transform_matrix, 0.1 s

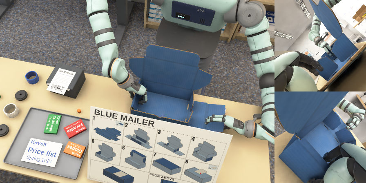R 579 -100 812, 5 -2 -100, -8 100 -3, 15, tips 12 21 104, 18 49 106, 0 49 104. L 587 213 813, 5 -64 -77, -6 76 -64, 53, tips 13 -6 104, 18 -72 105, 3 -73 106. Base. Camera 1100 69 1717, -52 -17 -84, -34 94 2
right matrix: -0.995 -0.080 0.055 0.579 -0.081 0.996 -0.024 -0.100 -0.053 -0.028 -0.998 0.812; gripper: 0.015; thumb: 0.012 0.021 0.104; index: 0.018 0.049 0.106; middle: 0.000 0.049 0.104
left matrix: -0.997 -0.060 0.051 0.587 -0.079 0.763 -0.642 0.213 0.000 -0.644 -0.765 0.813; gripper: 0.053; thumb: 0.013 -0.006 0.104; index: 0.018 -0.072 0.105; middle: 0.003 -0.073 0.106
base: 0.000 0.000 0.000

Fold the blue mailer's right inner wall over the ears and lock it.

right matrix: -0.995 -0.080 0.053 0.580 -0.082 0.996 -0.033 -0.099 -0.050 -0.037 -0.998 0.805; gripper: 0.040; thumb: 0.012 0.010 0.104; index: 0.018 0.070 0.104; middle: 0.001 0.064 0.105
left thumb: 0.012 -0.007 0.105
